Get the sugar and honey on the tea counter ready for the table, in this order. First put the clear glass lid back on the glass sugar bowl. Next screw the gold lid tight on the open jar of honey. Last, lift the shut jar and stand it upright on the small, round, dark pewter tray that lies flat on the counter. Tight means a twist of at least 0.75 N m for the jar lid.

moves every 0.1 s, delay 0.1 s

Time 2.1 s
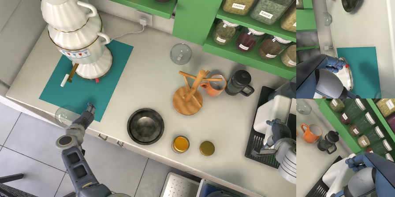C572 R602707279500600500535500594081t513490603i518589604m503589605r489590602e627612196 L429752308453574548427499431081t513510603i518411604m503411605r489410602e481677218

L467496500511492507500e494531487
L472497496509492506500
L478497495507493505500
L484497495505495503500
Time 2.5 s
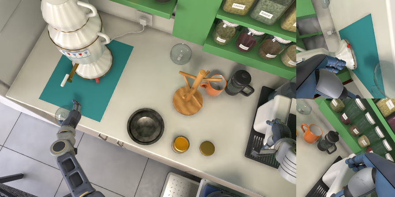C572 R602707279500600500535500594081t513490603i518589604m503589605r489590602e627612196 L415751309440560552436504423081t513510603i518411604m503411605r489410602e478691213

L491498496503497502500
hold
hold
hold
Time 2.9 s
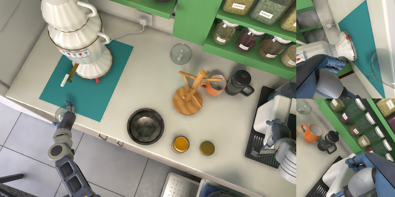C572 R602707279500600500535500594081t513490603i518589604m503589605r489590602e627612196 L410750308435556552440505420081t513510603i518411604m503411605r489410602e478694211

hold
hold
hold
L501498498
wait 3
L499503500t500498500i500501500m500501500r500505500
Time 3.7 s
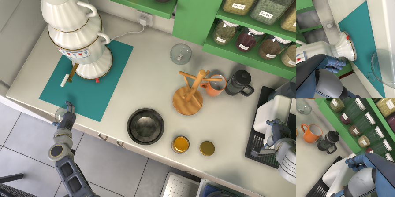C572 R602707279500600500535500594081t513490603i518589604m503589605r489590602e627612196 L410750308435556552440505420081t513510603i518411604m503411605r489410602e478694211

L498507502t500492502i500504501m500502500r500506500
L496514504t500490501i500510501m500511500r500510500
L494519505t500486501i500514501m500512500r500512500
L493520505t500489500i500512500m500512500r500512500
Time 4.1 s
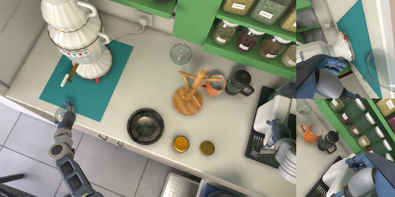C572 R602707279500600500535500594081t513490603i518589604m503589605r489590602e627612196 L408755309435556552440505420072t513502605i518418606m503417605r490418602e477697213

L493517504t500490500i500511500m500512500r500512500
L495513503t500500499i500500499m500501500r500504500
L497509501t500493500i500504500m500503500r500505500
L499504500t500496500i500504500m500505500
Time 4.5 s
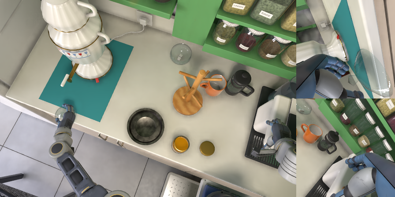C572 R602707279500600500535500594081t513490603i518589604m503589605r489590602e627612196 L406762311435556552440505420053t513493605i518428605m503427605r490430602e478705219

Lm500505500
Lt500498500m500505500
Lt500495500i500503500m500501500r500504500
Lt500497500i500505500m500505500r500505500
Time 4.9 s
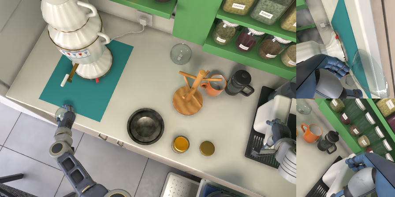C572 R602707279500600500535500594081t513490603i518589604m503589605r489590602e627612196 L405763311435556552440505420043t513488605i518433605m503432605r490433602e478706220

Lt500496500i500505500m500505500r500505500
Lt500496500i500505500m500505500r500505500
Lt500496500i500505500m500505500r500505500
Lt500495500i500505500m500505500r500505500
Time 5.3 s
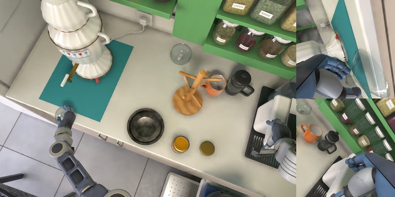C572 R602707279500600500535500594081t513490603i518589604m503589605r489590602e627612196 L405763311435556552440505420033t513484605i518439605m504437605r490439602e478706220

Lt500495500i500505500m500505500r500505500
Lt500495500i500506500m500505500r500505500
Lt500495500i500506500m500505500r500505500
Lt500495500i500506500m500505500r500505500
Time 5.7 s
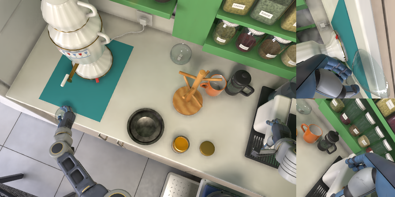C572 R602707279500600500535500594081t513490603i518589604m503589605r489590602e627612196 L405763311435556552440505420022t513478605i518445606m504443605r490445602e478706220

Lt500495500i500506500m500505500r500505500
Lt499500500i500506500m500505500r500505500
Li500501500m500505500r500505500
Lt500500499m500506499r500505500
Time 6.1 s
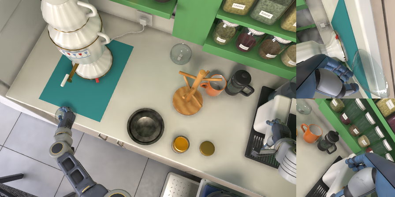C572 R602707279500600500535500594081t513490603i518589604m503589605r489590602e627612196 L405763311435556552440505420015t513477605i518450606m504449606r490451602e478706220

Lt500492498i500505498m500501499r500506500
Lt501484496i500509497m500502498r500504500
Lt502477493i499513496m500503498
Lt502477492i499513495m500505498
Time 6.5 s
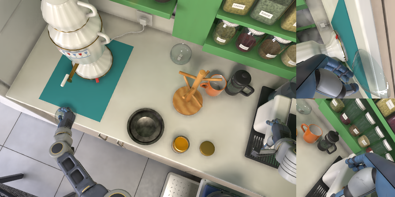C572 R602707279500600500535500594081t513490603i518589604m503589605r489590602e627612196 L405763311435556552440505420013t513476605i518451606m503450605r490457602e478706220

Li499514495
R501499498 Lm501506497
R501499497
Lt501480493i499515494
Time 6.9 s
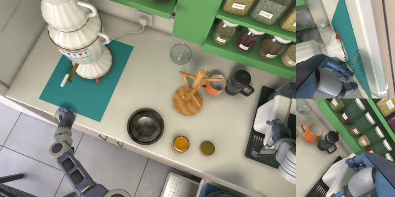C572 R602707278500600500535500594081t513490603i518589604m503589605r489590602e627612196 L405762311435556552440505420011t513474605i518451606m503450605r490457602e478706220

hold
hold
L500495499
L502489499
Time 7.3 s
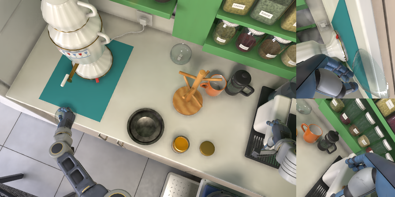C572 R602707278500600500535500594081t513490603i518589604m503589605r489590602e627612196 L405762311435556552440506420011t513474605i518451606m504450605r490457602e478706220

L507479500500503500500
L515472502500506500500
L526468504500510500500
L536469507500512500500
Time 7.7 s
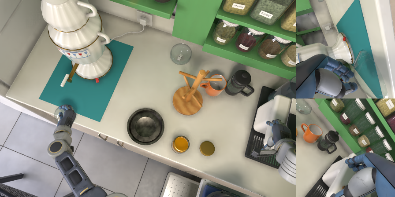C572 R602707278500600500535500594081t513490603i518589604m503589605r489590602e627612196 L410754312439556556436505424010t512474604i519452606m504450605r490457602e478700218

L543477508500513500500t504480493m500506498
L549486509500512500500
L551491509500512500500
L552493510500512500500
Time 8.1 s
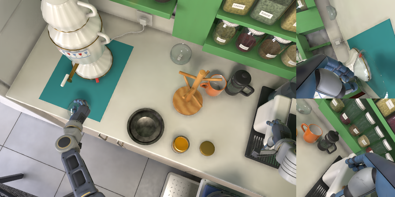C572 R602707278500600500535500594081t513490603i518589604m503589605r489590602e627612196 L429746317449556566423505436010t512474604i519451606m504450605r490457602e478690212

L552494510500511500500
L551494511500511500500
L550494513500512500500
L549495515500512500500e500499505
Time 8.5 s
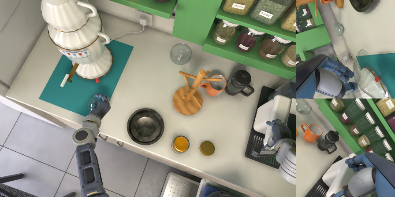C572 R602707278500600500535500594081t513490603i518589604m503589605r489590602e627612196 L451743322461556573414505450010t512474604i519451606m504450605r490457602e479685209

L549496517500512499500
L548496520500513499500
L547496523500514500500t505481493i498515494e500504519
L545497525500514500500e500507524
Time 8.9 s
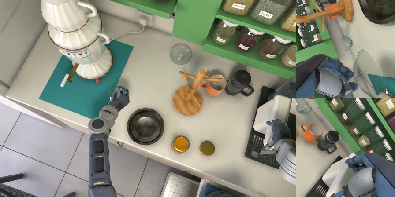C572 R602707278500600500535500594081t513490603i518589604m503589605r489590602e627612196 L472742331475556579406505467010t512474604i519451606m504450605r490457602e479684213

L544499527500513500500e502504529
L542498529501513500500e504502535
L541498531501514500500e506503539
L539498532500515500500e507510540
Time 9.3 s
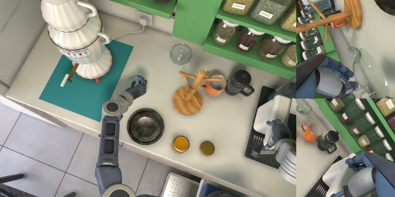C572 R602707278500600500535500594081t513490603i518589604m503589605r489590602e627612196 L491742343491556583401505486010t515473604i518451606m504451605r490457602e480686226

L539499533500515500500e509515541
L539499533500514500500t501481493i498517493m500504498
L540498534500514500500
L540498534500514500500
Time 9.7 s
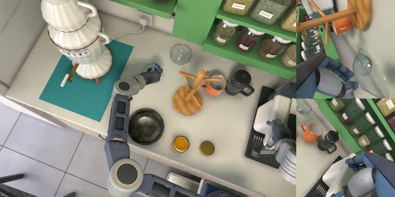C572 R602707278500600500535500594081t513490603i518589604m503589605r489590602e627612196 L509742358509556582400505508010t514473604i517451606m503451605r490457602e484691244

L540498533500513500500
L538498531500513500500
L534500527501510500500
L529501523501506500500
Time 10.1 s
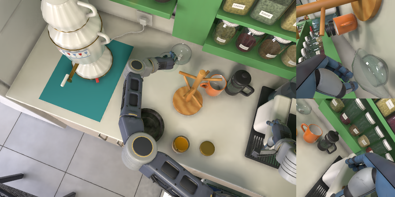C572 R602707278500600500535500594081t513490603i518589604m503589605r489590602e627612196 L526742372526556579404505528010t514473604i516451606m503450605r490457602e494695264

L525503520500503500500
L523504518t501482494
L518504512
L511502507
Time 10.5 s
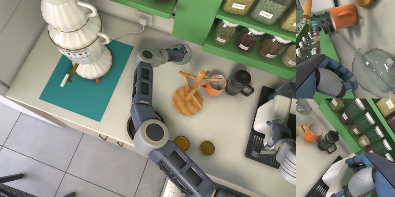C572 R602707278500600500535500594081t513490603i518589604m503589605r489590602e627612195 L536744381529556577405505532010t514473604i516451606m503450605r490457602e503698275

L504500503
hold
hold
hold
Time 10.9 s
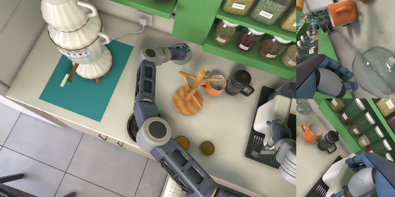C572 R602707278500600500535500594081t513490603i518589604m503589605r489590602e627612195 L538745383529556578405505531010t513474605i516451606m503450605r490457602e505699278

Lt500481493
hold
L500497498500501500500
hold
L500498499
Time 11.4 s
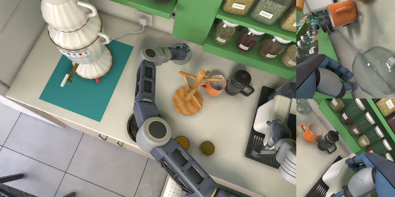C572 R602707278500600500535500594081t513490603i518589604m503589605r489590602e627612195 L538745383529556577405505532010t512473604i516451606m503450605r490457602e505699278

hold
hold
L501499499501500499500
L501500500501500497500
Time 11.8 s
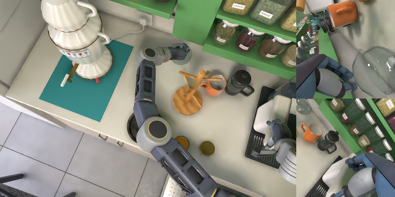C572 R602707278500600500535500594081t513490603i518589604m503589605r489590602e627612195 L538744383529556577405505532010t512473604i516451606m503450605r490457602e506699278

L502501502502500495500
L503502503502500493500
L504503504503500491500
L504502504503500491500
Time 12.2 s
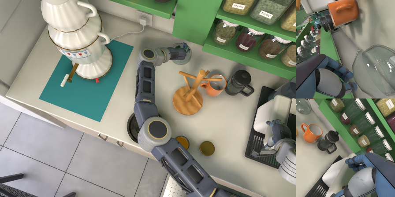C572 R602707278500600500535500594081t513490603i518589604m503589605r489590602e627612195 L539745384533552579406511532010t511473604i516451606m503450605r490457602e506704279

L503502502502500494500t503482494
L502501501501500496500
hold
hold
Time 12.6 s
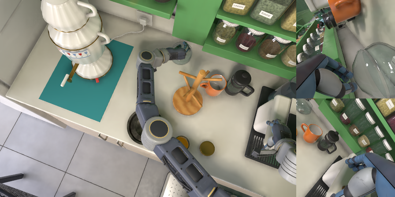C572 R602707278500600500535500594081t513490603i518589604m503589605r489590602e627612195 L540746386538546580408519533010t512473604i516451606m503450605r490457602e508709280

hold
hold
L499499498
L499500498
L500502499
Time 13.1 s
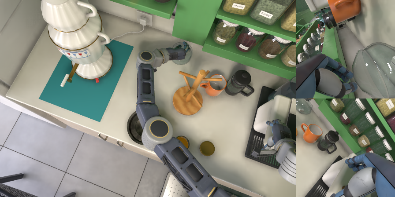C572 R602707278500600500535500594081t513490603i518589604m503589605r489590602e627612195 L540747386538546580408520533010t512473604i516451606m503450605r490457602e509710280

hold
L500500499
hold
hold
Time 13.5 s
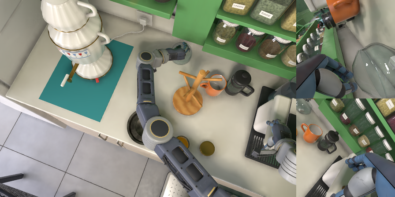C572 R602707278500600500535500594081t513490603i518589604m503589605r489590602e627612195 L540748386538546580408520533010t512473604i516451606m503450605r490457602e509710280

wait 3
L501499499
L501500499i500517492m500504499
hold
L500499498
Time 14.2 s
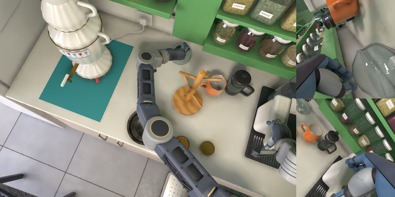C572 R602707278500600500535500594081t513490603i518589604m503589605r489590602e627612195 L540748386538546580408520533010t511474604i515452606m503450605r490457602e509711281

hold
hold
L500499499t503486496i503513495m501503499
Lt501495499i501504499m500501500
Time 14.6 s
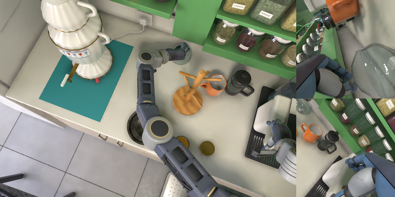C572 R602707278500600500535500594081t513490603i518589604m503589605r489590602e627612195 L540748386538546580408520533010t511474604i514453605m503450605r490457602e509711280

Lt500501500i499499500m500499500r500499500
Lt500503500i497497500m499497500r500496500
Lt500504500i498495500m500495500r500494500
Lt501511499i500485499m500487499r500481500
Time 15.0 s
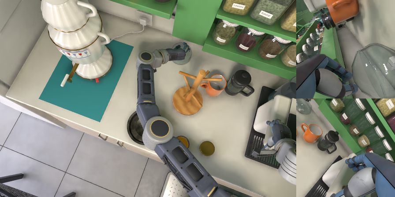C572 R602707278500600500535500594081t513490603i518589604m503589605r489590602e627612195 L540748386538546580408520533015t511477605i514450605m503448606r490455602e509711281

Li500485499m501490499r500484500
Lt501505500i501490500
Li503497500r500495500
Lr500498500
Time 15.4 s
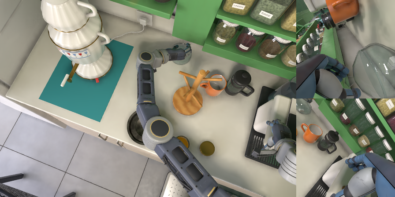C572 R602707278500600500535500594081t513490603i518589604m503589605r489590602e627612195 L540748386538546580408520533036t512486604i514436605m503437605r490438602e509711281

Lt501499500i503501500
hold
hold
L498496495
L495492490
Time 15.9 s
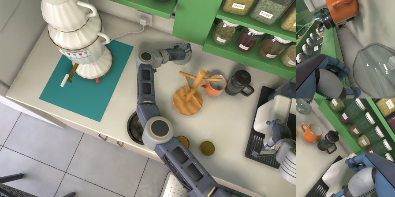C572 R602707278500600500535500594081t513490603i518589604m503589605r489590602e627612195 L540748386538546580408520533035t512484604i518437605m503437605r490437602e509711281

L490485482
L486481476498499498500t500501500i500499500m500499500r500499500
L481482471493497495500
L479486470488496492500t500504500i500496500m500496500r500495500
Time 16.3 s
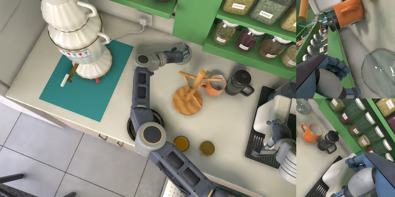C572 R602707278500600500535500594081t513490603i518589604m503589605r489590602e627612195 L536743379538547580408521532035t513484604i518437605m503437605r490437602e501706273

L480490472486496490500r500496500
L482494475485495489500t500506500i500494500m500494500r500494500
L482494477485495489500t500505500
L482494477485495489500t500505500i500495500m500495500r500495500
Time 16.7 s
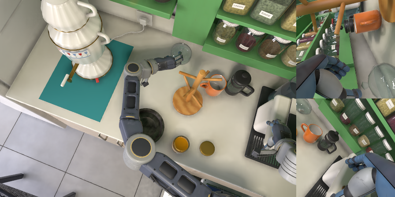C572 R602707278500600500535500594081t513490603i518589604m503589605r489590602e627612196 L528739368540556572410538520043t512488604i518433605m503433605r489432602e493702263

L483495477485495489500t500505500i500495500m500495500r500495500
L483496478485495489500t500505500i500495500m500495500r500495500
L483495478485495489500t500506500i500495500m500495500r500495500
L483495478485495489500t500505500i500495500m500495500r500495500
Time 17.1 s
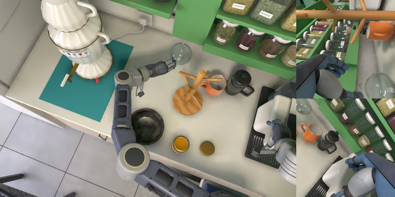C572 R602707278500600500535500594081t513490603i518589604m503589605r489590602e627612196 L520738358544564562417555502055t512494605i518427605m503427605r489426602e488699255

L483496478485495489500t500506500i500494500m500495500r500494500
L484498477485495489500t500505500i500495500m500495500r500495500
L485498476485495489500t500506500i500495500m500494500r500495500
L486498475485495489500t500505500i500495500m500495500r500495500
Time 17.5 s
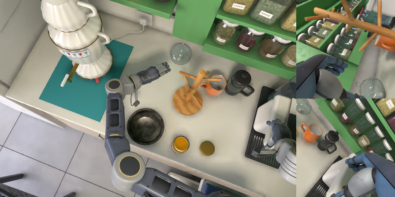C572 R602707278500600500535500594081t513490603i518589604m503589605r489590602e627612196 L513737349551569551428567482068t512501605i518420605m503421605r489420603e485697248

L488499475486495489500t500506499i500495500m500494500r500494500
L488499475486495490500t501505499i500495499m500495500r500495500
L489500475485495490500t501505499i500496499m500495500r500495499
L491501474485496489500
